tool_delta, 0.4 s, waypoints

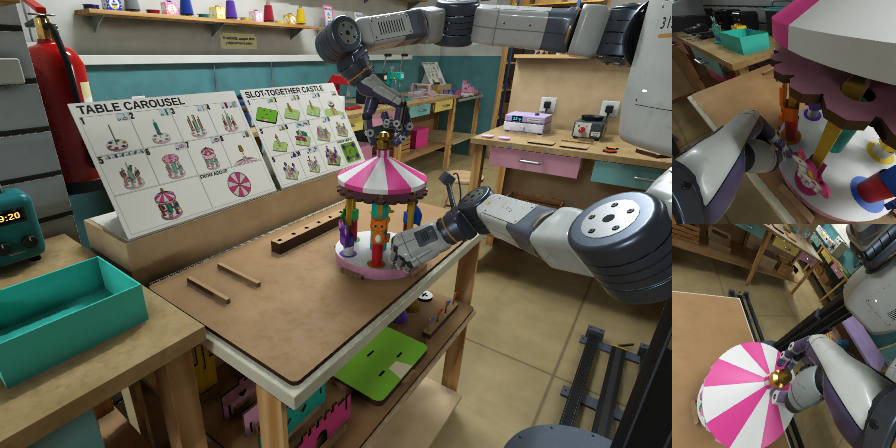R 106 172 876, -1 100 0, 100 1 6, 34, tips 15 22 124, 24 71 126, 6 72 125, -10 40 66, -22 39 60. L 137 421 790, -22 81 54, 93 1 36, 0, tips 9 -51 121, 19 -45 123, 6 -45 63, -10 -43 56, -22 -42 51. Base. Camera 471, 0 39 92, 100 0 0

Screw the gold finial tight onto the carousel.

R501499501500500500484t499508500i500490499m500491500r500500500l500500500 L496500504500499500500t508493498i501509496m500501500r500500500l500500500
